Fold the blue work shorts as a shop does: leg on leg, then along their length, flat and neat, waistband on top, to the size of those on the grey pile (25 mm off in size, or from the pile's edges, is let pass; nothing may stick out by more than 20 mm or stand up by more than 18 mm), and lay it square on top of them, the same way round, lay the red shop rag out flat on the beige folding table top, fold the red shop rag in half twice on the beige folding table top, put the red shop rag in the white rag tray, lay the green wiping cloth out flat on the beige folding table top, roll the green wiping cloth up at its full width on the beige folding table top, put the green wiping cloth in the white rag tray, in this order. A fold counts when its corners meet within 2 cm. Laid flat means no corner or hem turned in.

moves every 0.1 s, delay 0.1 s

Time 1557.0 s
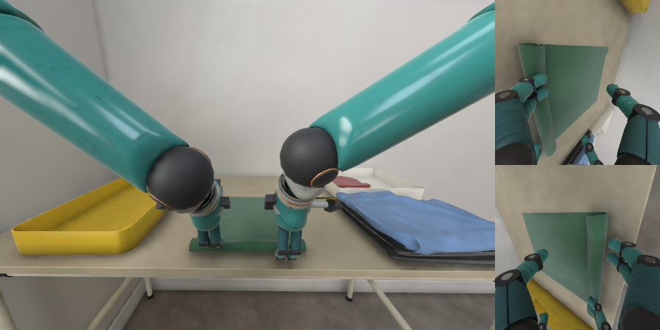C514 R520554342499581559499559419090t500446645i512553647m488553646e580465294 L483549347501565576501424565090t500554646i512447646m488447647e425464293 E500514

R500502502
hold
hold
hold
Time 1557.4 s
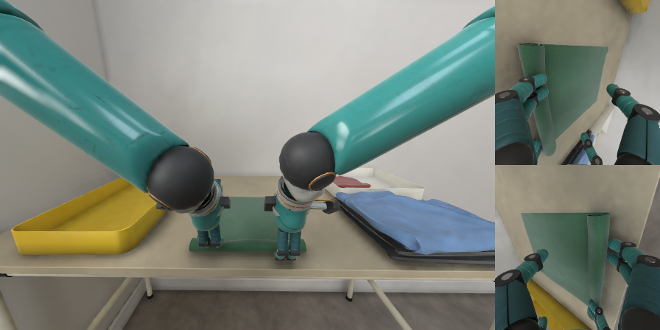C514 R520555343499581559500559419090t500446645i512553647m488553646e580466294 L483549347501565576501424565090t500554646i512447646m488447647e425464293 E500514

hold
L499498500
L499496501
L500493501499500500500
L501490500497500500500
L501492497494500500500
